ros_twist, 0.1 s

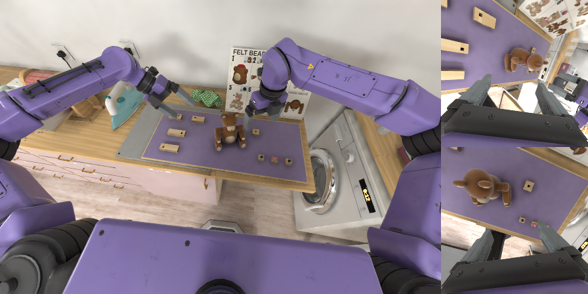R 484 -95 217, 1 1 -100, 45 -89 0, 94. L 514 190 221, 4 -65 -76, 3 -76 65, 94. Base. Head 6 58. Camera 118 8 618, 53 5 -85, 10 -99 0

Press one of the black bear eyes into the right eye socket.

right_twist: {linear: {x: -0.047, y: -0.086, z: -0.216}, angular: {x: 0.00, y: -0.02, z: -0.37}}
right_gripper: {position: 0.094}
left_twist: {linear: {x: 0.049, y: -0.215, z: 0.018}, angular: {x: 0.80, y: 0.32, z: 0.16}}
left_gripper: {position: 0.094}
cmd_vel: {linear: {x: 0.000, y: 0.000}, angular: {z: 0.00}}
head: {pan: 0.00, tilt: 0.00}
